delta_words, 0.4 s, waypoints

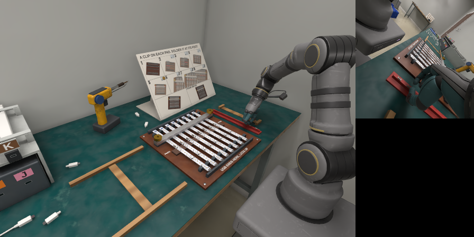R 311 436 684, 0 100 0, -78 0 -62, 3, tips 15 28 90, 15 51 91, 5 37 62. Base. Camera 450, 1 52 85, 100 -2 0

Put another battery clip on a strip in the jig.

R right 4 down 11 near 2t500501500i500500500m500500500 B500500500
